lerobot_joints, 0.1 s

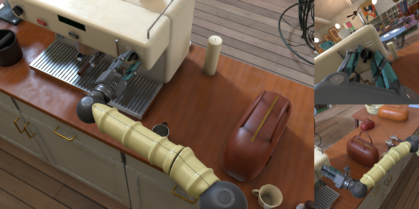R joints 95 19 84 102 4 83 142, 905 109 1249, 100 -1 -1, -1 -69 -73, 39. Torso joints 705. Camera 254 -337 2096, 52 27 -81, 47 -88 1
{"j1.pos": 95.2, "j2.pos": 19.0, "j3.pos": 83.7, "j4.pos": 101.5, "j5.pos": 3.5, "j6.pos": 82.6, "j7.pos": 142.1, "grip.pos": 35, "t1.pos": 705.0}

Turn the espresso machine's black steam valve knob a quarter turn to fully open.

{"j1.pos": 95.0, "j2.pos": 19.1, "j3.pos": 84.0, "j4.pos": 101.5, "j5.pos": 3.5, "j6.pos": 82.5, "j7.pos": 142.6, "grip.pos": 58, "t1.pos": 705.1}
